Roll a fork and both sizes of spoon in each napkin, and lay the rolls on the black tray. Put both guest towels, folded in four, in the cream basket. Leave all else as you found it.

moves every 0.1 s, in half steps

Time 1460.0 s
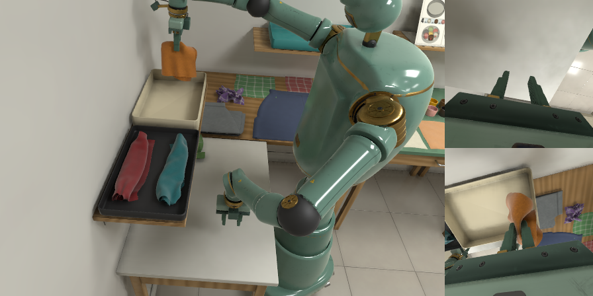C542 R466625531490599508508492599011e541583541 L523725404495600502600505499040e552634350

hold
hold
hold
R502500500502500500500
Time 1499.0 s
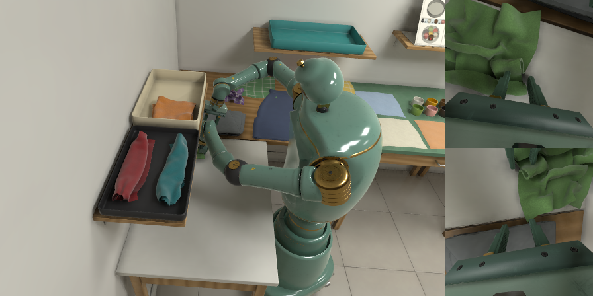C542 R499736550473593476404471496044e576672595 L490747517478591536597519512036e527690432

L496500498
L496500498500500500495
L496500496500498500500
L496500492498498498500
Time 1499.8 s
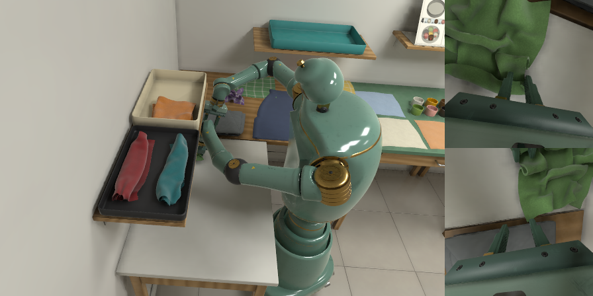C542 R499736550473593476404471496044e576672595 L488747513479593530597517516024e527689433

L501502478490490493500
L503502480490488493500
L503502480490488495497
L505502482492488492500
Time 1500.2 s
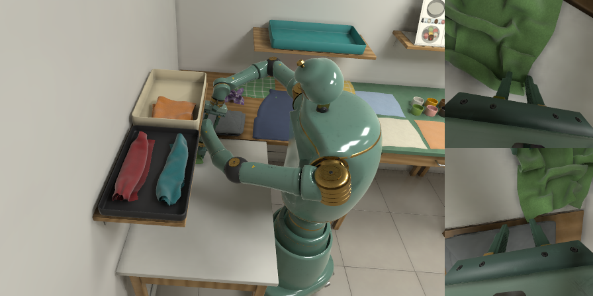C542 R499736550473593476404471496044e576672595 L489748509482596521596513524028e527688433

L505504480492486492497
L503504480490486493500
L503502482492488492500
L503500486494490494500
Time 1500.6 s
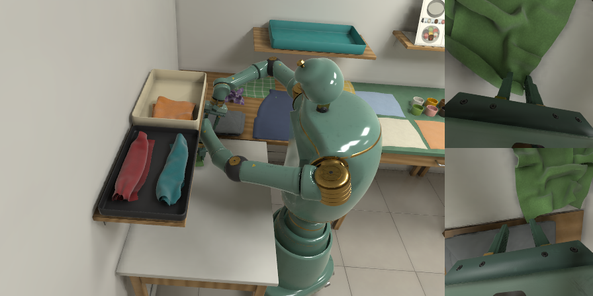C542 R499736550473593476404471496044e576672595 L489748505486598514594509532025e527687434

L501500490
hold
L502500498500500498500
hold
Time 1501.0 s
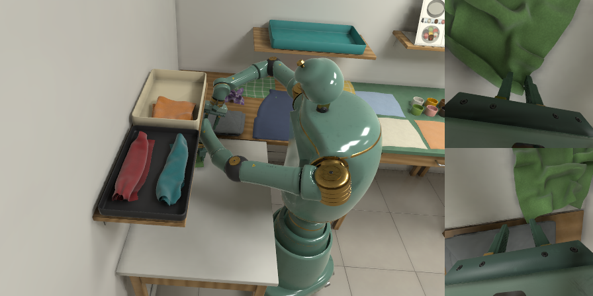C542 R499736550473593476404471496044e576672595 L489748504487598512594508534025e527687434

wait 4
L502502500
hold
L502500500
hold
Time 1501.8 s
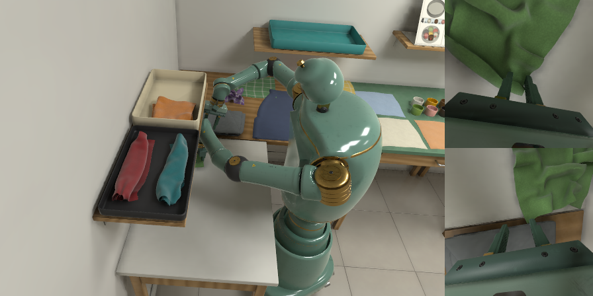C542 R499736550473593476404471496044e576672595 L490748504487598512594508534025e527687434

hold
R494504496500498502504
R488510495502496502500
R479516491502494504500
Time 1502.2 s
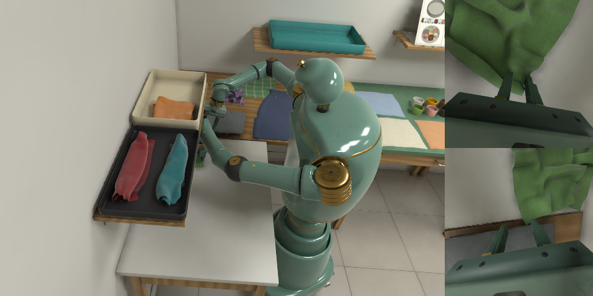C542 R498737549472593476405470494048e575673595 L490748504487598512594508534025e527687434

R473520489502492504500
R471522490502492504500
R471520490502492504500
R473518491504492502500
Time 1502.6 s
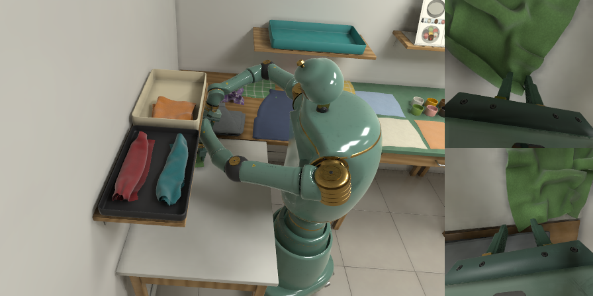C542 R491742547472593476406468487048e569676592 L490748504487598512594508534025e527687434

R478518493506492500500
R480518495508492496500
R480516497508492492500
R484514497509494489500
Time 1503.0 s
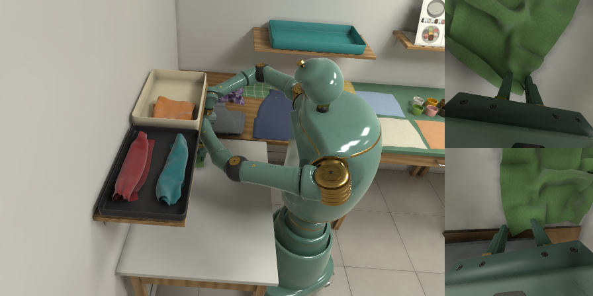C542 R487746546477595479406473480048e562678588 L490748504487598512594508534025e527687434

R488512497511494487500
R492512498513494481500
R496510498513496475500
R498510498511498479500
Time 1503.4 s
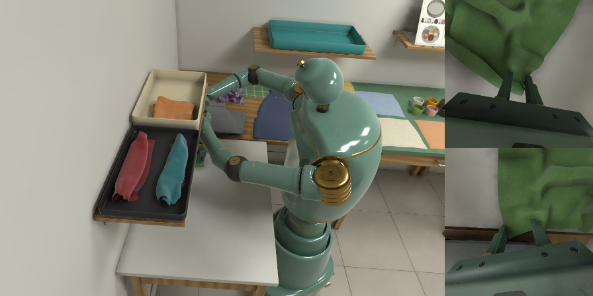C542 R485749545492599487404489475048e553678582 L489749504487598512594508534025e527687434

R500508500507500486500
R502506500506500492500
R502506498
R502504500500500498500
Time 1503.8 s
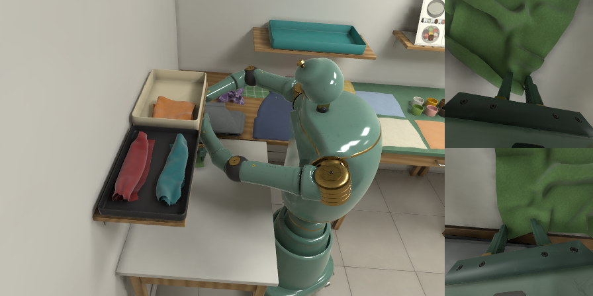C542 R485750545497600491403495475048e549677579 L490748504487598512594508534025e527687434

hold
hold
R506502500500500500493
R510502501
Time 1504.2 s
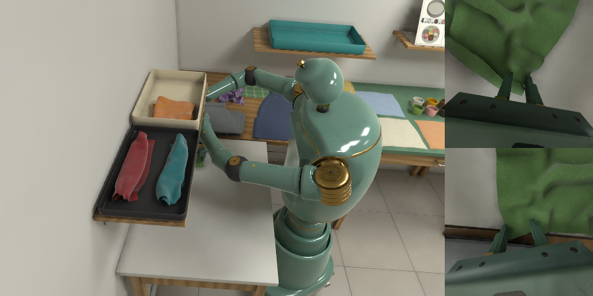C542 R486750546498600490403495475041e549677579 L490748504487598512594508534025e527687434

R508502502500500500493
R504502502
R502502500500500500494
hold
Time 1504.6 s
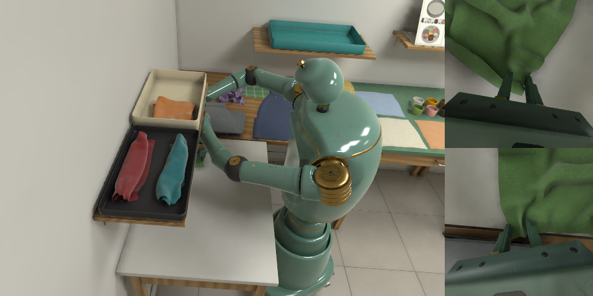C542 R486750546498600490403495475030e549677580 L490748504487598512594508534025e527687434

hold
hold
R506502502500500500493
R510502501
R508504502500500500493
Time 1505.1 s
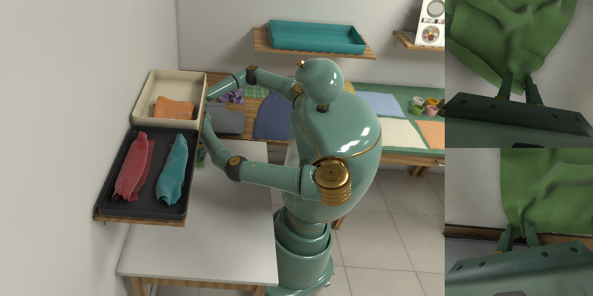C542 R487750546498600491403495475017e550677580 L490748504487598512594508534025e527687434

hold
R504502500500500500497
hold
hold
hold
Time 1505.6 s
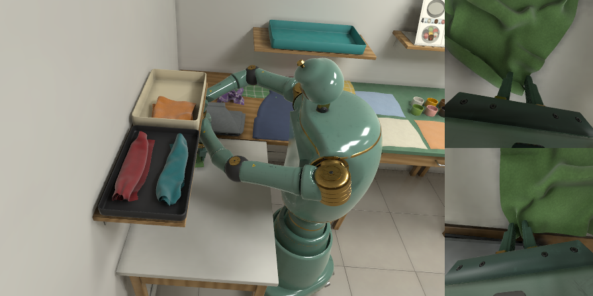C542 R487750546497600491403495475015e550677581 L490748504487598512594508534025e527687434

R506504502500500500494
R508504504
R508504504500500498497
hold
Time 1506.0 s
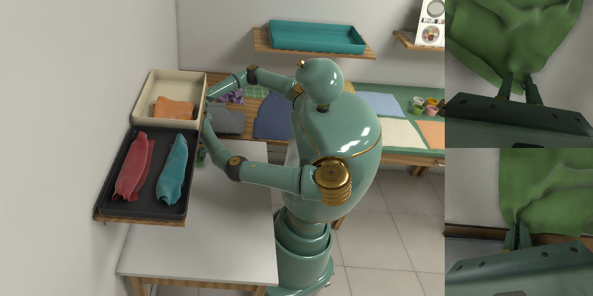C542 R488750546497600491403495475006e551677581 L490748504487598512594508534025e527687434

R504504500500500500497
hold
hold
hold
L500500496498502500500
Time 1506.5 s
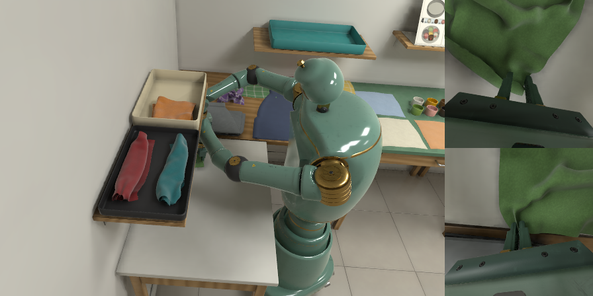C542 R488750546497600491403495475004e551677581 L490748504487598512594508534025e527687434

R502504500500500498504 L501500490496504500500
L501500486496506498500
L501498484494508498500
L499498484494508498500
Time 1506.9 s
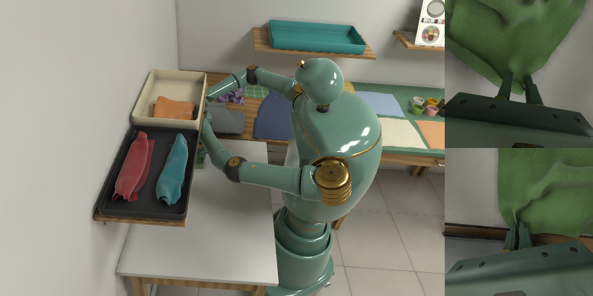C542 R488750546498600491403496475005e551677581 L490748502488599510595509529025e526687433

L499498484494508498500
L499496484494508496500
L499494486494508496500
L499494488494508496500
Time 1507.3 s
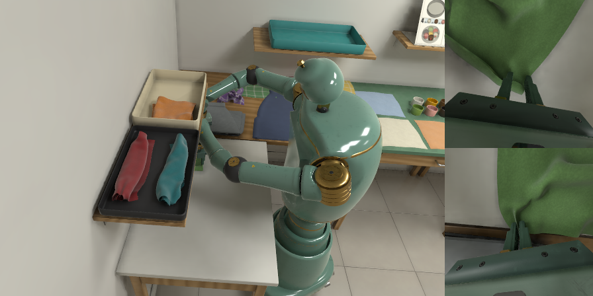C542 R488750546498600491403496475005e551677581 L489748498490599506597508523025e526686433

L499496488496508498500
L499496488496508498500
L499496486496508498500
L499498486498508500500
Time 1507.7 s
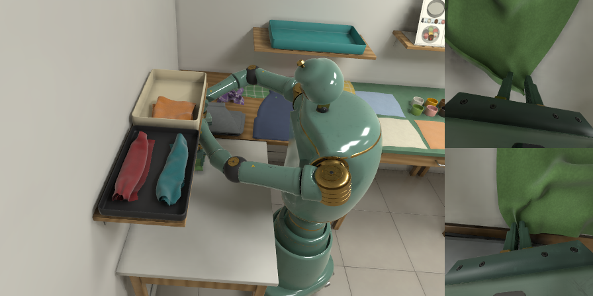C542 R488750546498600491403496475005e551677581 L489747496492600503598507517025e526686432

L499500486498508500500
L499500486498506500500
L499498486500506500500
L499498486500506500500
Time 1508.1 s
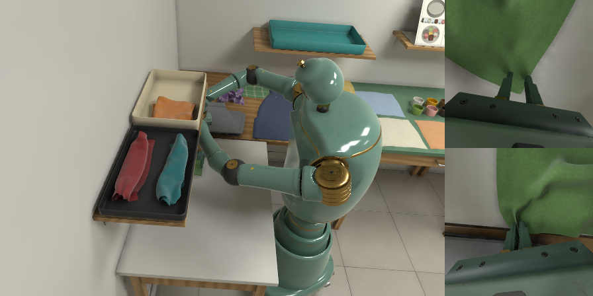C542 R488750546498600491403496475005e551677581 L489747493492600503599507512025e524686429

L499502488500506500500
L499504490502506500500
L497502490502506500500
L498500492502506500500
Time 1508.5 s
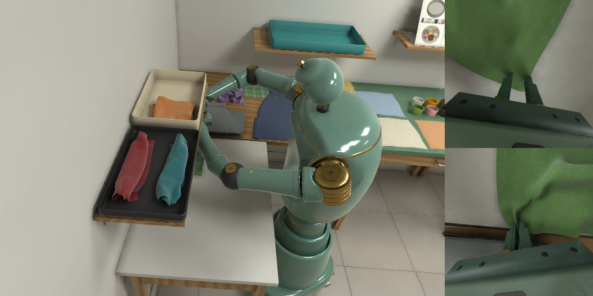C542 R488750546498600491403496475005e551677581 L488747490492600504599507508025e523687426

L498502494
L500502496
L500500498
hold
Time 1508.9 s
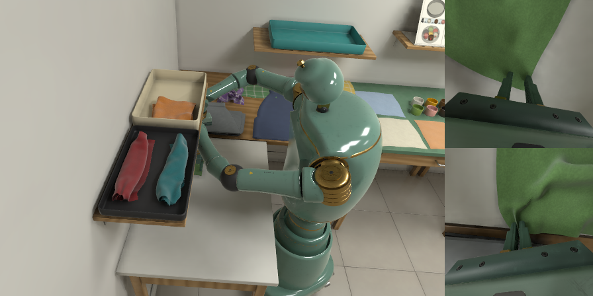C542 R488750546498600491403496475005e551677581 L488748489492600505600507506025e523688424

hold
L500498502500504500522
L498500502500508500500
L498500502500510500500
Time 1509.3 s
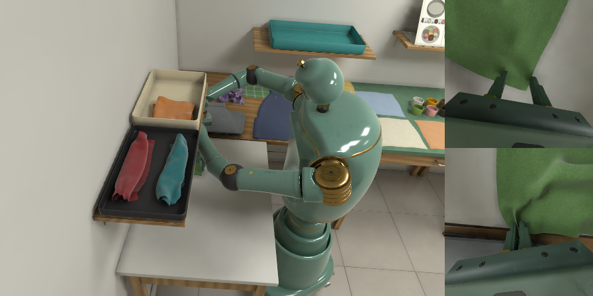C542 R488750546498600491403496475005e551677581 L488748490493600505600507502047e523688425

L498500504500510500500
L498500504500510500500
L498502502500510500500
L498506500
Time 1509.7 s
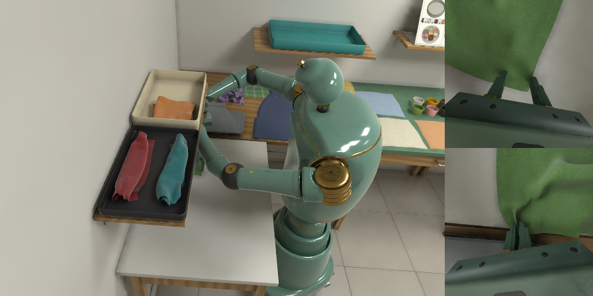C542 R488750546498600491403496475005e551677581 L487748490493600506600507495047e524688426

L500510500
L500508500
L500506500
hold
hold
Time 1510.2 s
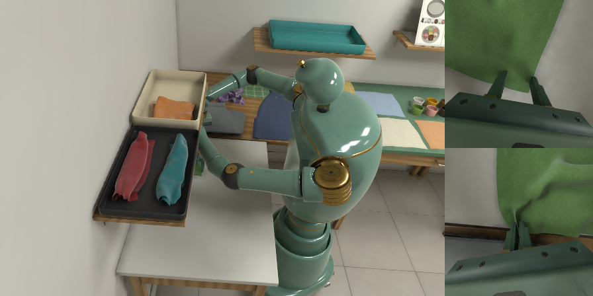C542 R488750546498600491403496475005e551677581 L487749490493600506600507495047e524688427

L504504500500500500493
L508504500e498496496
L508504500500500500493
hold
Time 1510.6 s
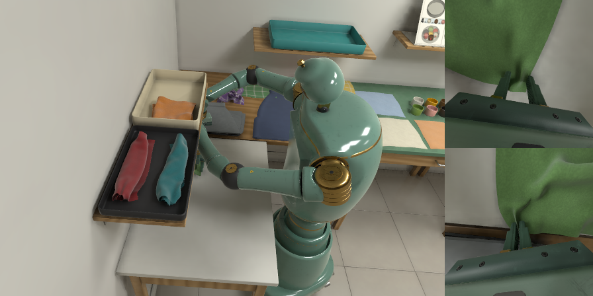C542 R488750546498600491403496475005e551677581 L488749490493600506600507495033e524688426

L502504500500500500497
hold
hold
hold
L506504498500500500493
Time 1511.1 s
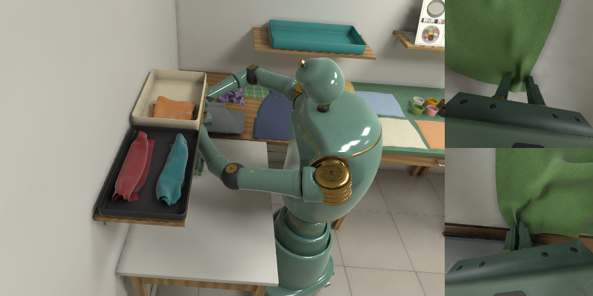C542 R488750546498600491403496475005e551677581 L488749490493600506600507495031e524688426

L510504497
L508504498500500498493
hold
L502504500500500500497
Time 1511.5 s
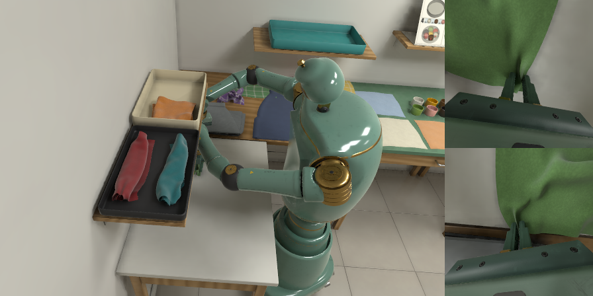C542 R488750546498600491403496475005e551677581 L489749490493600506600507495017e523688425

hold
hold
hold
L506504498500500498494
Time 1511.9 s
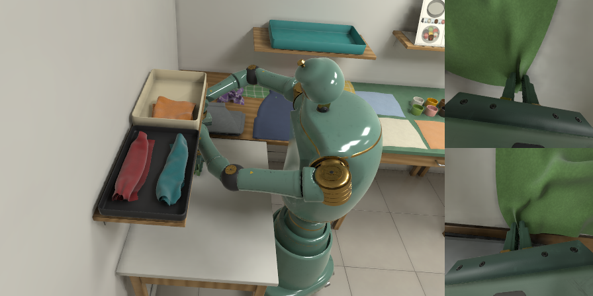C542 R488750546498600491403496475005e551677581 L489749490493600506600507495008e523688425

L508502498
L508502500500500500497
L504504500
L502504500500498500497
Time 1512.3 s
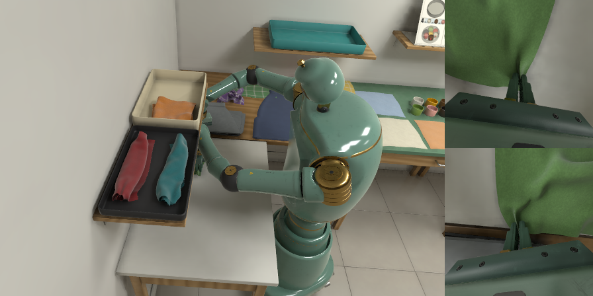C542 R488750546498600491403496475005e551677581 L490749490493600506600508494005e523688424

hold
hold
R504504496498504500500 L504502494500500500504
R503502488498508502500 L507500488500498500500
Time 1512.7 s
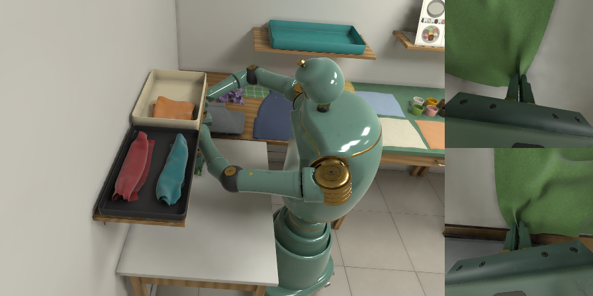C542 R488750546498600491403496476005e551677581 L490749490493600506600508495004e523688423

R507500478498512502500 L507500478502496500500
R510498467498516502500 L508498467502496500500
R518496455500516502500 L512496457502496502500
R525496447500514504500 L519494449
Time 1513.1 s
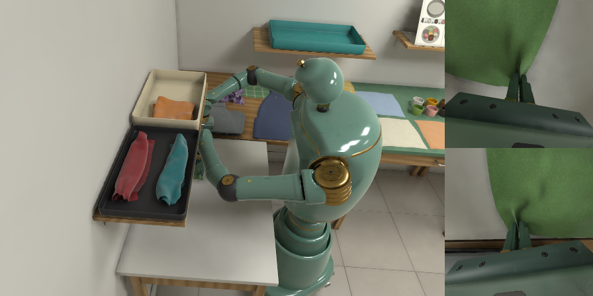C542 R491749538495599491401494487005e551678581 L493748482491599507600509498004e521689414

R531494440498512504500 L525494441500498502500
R535492438498512504500 L527496436500498502500
R536494434498510502500 L528498432500500502500
R536496432500510502500 L528500428500500502500
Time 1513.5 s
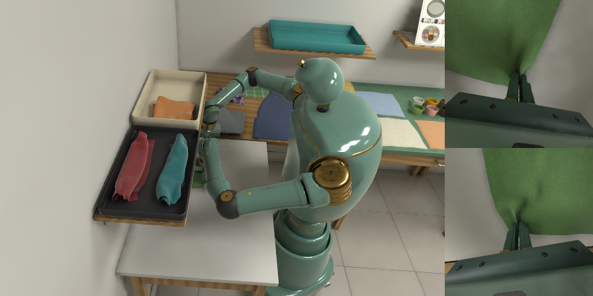C542 R498748525492599491401491495005e551679580 L499748468489599508599512499004e520690398

R534496430500510504500 L530500428502500502500
R534494432498510504500 L530498430
R538490434498510502500 L528492434500500502500
R541486436498508500500 L528486434
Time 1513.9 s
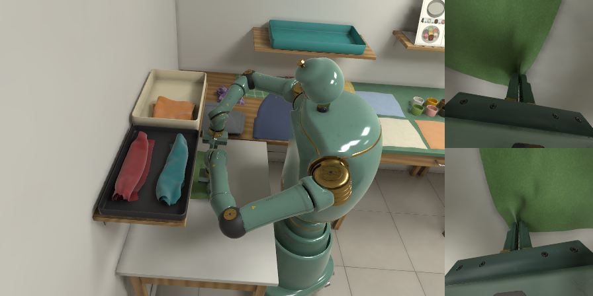C542 R506747510489599491401489502005e547681577 L505747454487599509599513499004e522689381

R541482438500506498500 L529478436500500498500
R539476440498506496500 L531470440
R539472440498506496500 L533466442498500496500
R537470444498506496500 L535468446498500496500
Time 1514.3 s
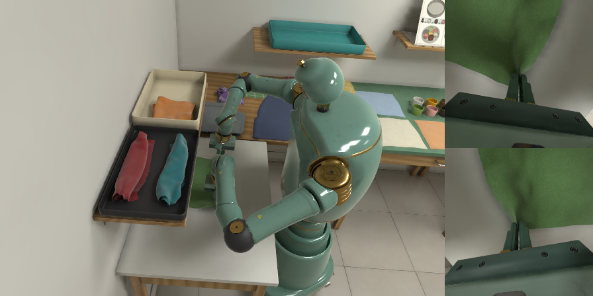C542 R514741497490599490401491506005e542681571 L512741441489599509599512499004e525685368

R530476454 L528474456
R518486469 L520480469500500498500
R509494485 L509488483
hold
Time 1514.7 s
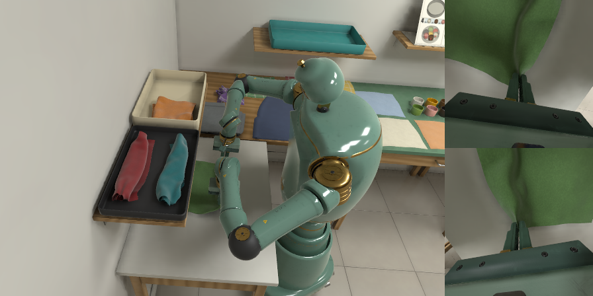C542 R518739492491599490401492507005e538681567 L515738436490599509599510499004e528682361

hold
hold
R502498500500502500500 L502500500
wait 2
R500500500
hold
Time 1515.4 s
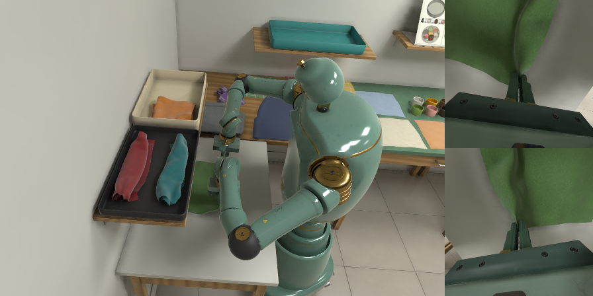C542 R518739492491599490401492508005e538681567 L515738436490599509599510499004e528682361

hold
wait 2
B493500500
B479500500
B465500500
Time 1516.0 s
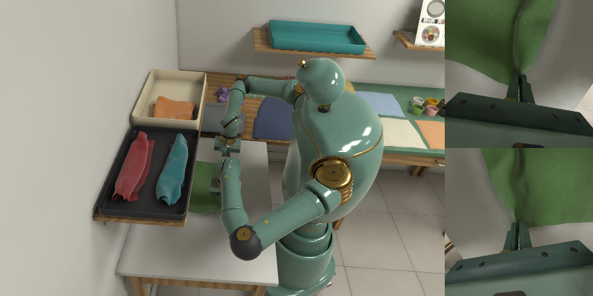C542 R519739492492599490401492508005e542681566 L516738436490599509600510499004e532682361

B461500500
B467500500
B481500500
hold
